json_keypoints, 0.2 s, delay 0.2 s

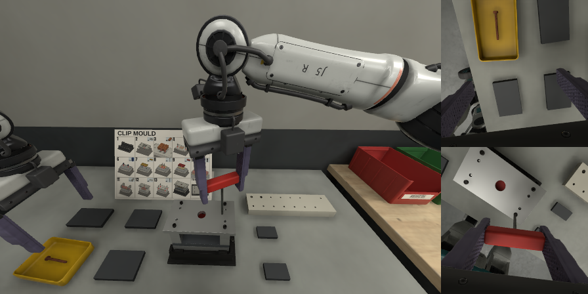R 390 -7 277, 0 0 -100, 40 -92 0, 75. L 394 397 176, 0 0 -100, 100 -4 0, 128. Base. Camera 160 -1 526, 86 -1 -51, -1 -100 0
{"right": {"points": [389.7, -7.4, 397.4, 371.1, 36.6, 277.4, 409.1, -50.9, 277.4]}, "left": {"points": [394.0, 397.2, 296.5, 468.3, 394.0, 176.7, 320.5, 399.9, 176.2]}, "base": [0.0, 0.0, 0.000]}

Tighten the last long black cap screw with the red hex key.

{"right": {"points": [386.4, -13.3, 390.2, 358.8, 19.1, 270.1, 412.7, -47.2, 270.3]}, "left": {"points": [394.2, 396.9, 297.1, 468.6, 393.8, 177.4, 320.8, 399.6, 176.8]}, "base": [0.0, -0.2, 0.000]}
